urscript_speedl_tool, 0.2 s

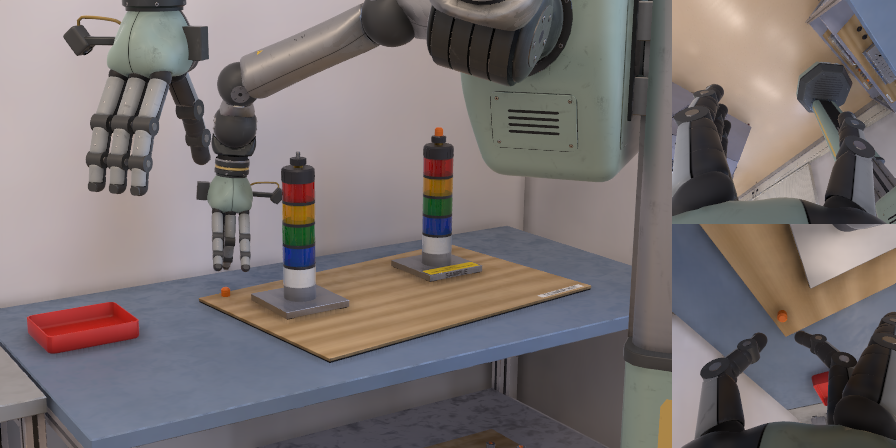R -196 529 1892, -9 99 -4, 19 -2 -98, 32, tips 0 -29 145, 23 102 130, 0 20 146, -23 101 131. L -170 203 1068, 0 100 0, 40 0 92, 126, tips 0 76 145, 23 -74 147, 0 -74 147, -23 -74 147. Base. Camera 608, 0 24 97, 100 0 0

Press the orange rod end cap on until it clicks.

speedl(in_tool([0.004, -0.007, 0.055, 0.00, 0.00, 0.00]), a=5) # right
rq_move(197) # right
set_thumb([0.000, 0.016, 0.000]) # right
set_index([0.000, 0.005, -0.008]) # right
set_middle([0.000, 0.039, 0.010]) # right
set_ring([0.000, 0.001, -0.001]) # right
speedl(in_tool([0.000, 0.000, 0.000, 0.00, 0.00, 0.00]), a=5) # left
rq_move(0) # left
set_thumb([0.000, 0.000, 0.000]) # left
set_index([0.000, 0.000, 0.000]) # left
set_middle([0.000, 0.000, 0.000]) # left
set_ring([0.000, 0.000, 0.000]) # left
set_base([0.000, 0.000, 0.00])
